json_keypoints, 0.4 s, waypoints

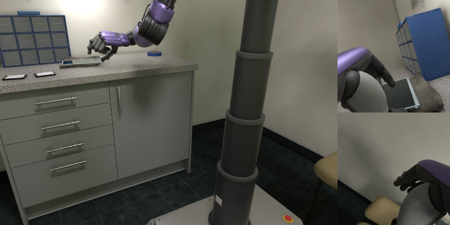R 662 75 1328, 0 0 -100, 100 0 0, 168, tips 26 -19 216, 37 182 218, 7 183 219, -22 184 213, -49 181 180. L -346 992 968, -54 40 -74, 82 5 -57, 43, tips 26 -34 216, 26 -130 218, 11 -76 130, -17 -71 115, -38 -68 104. Camera -663 -636 1231, 43 82 -39, 89 -46 0
{"right": {"points": [661.3, 75.0, 1447.7, 567.5, 75.1, 1327.6, 755.5, 74.9, 1327.8], "thumb": [26.2, -18.5, 216.2], "index": [36.8, 182.4, 218.3], "middle": [7.0, 183.1, 219.3], "ring": [-21.9, 183.8, 212.8], "little": [-49.1, 180.8, 180.0]}, "left": {"points": [-281.3, 944.4, 1056.7, -320.5, 993.9, 949.9, -372.0, 990.6, 985.7], "thumb": [26.2, -34.1, 216.3], "index": [25.9, -130.1, 217.9], "middle": [11.1, -76.3, 130.0], "ring": [-17.1, -70.7, 115.4], "little": [-37.6, -68.4, 104.0]}}

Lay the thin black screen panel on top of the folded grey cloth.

{"right": {"points": [661.6, 74.8, 1447.8, 567.8, 74.9, 1327.6, 755.8, 74.7, 1327.9], "thumb": [26.1, -18.5, 216.2], "little": [-49.1, 180.7, 180.0]}, "left": {"points": [-260.2, 941.7, 1067.0, -299.4, 991.3, 960.2, -350.7, 988.0, 995.9], "thumb": [26.3, -34.9, 216.3], "index": [26.1, -129.0, 217.5], "middle": [11.1, -75.7, 129.3], "ring": [-17.2, -70.6, 115.1], "little": [-37.0, -68.8, 103.6]}}
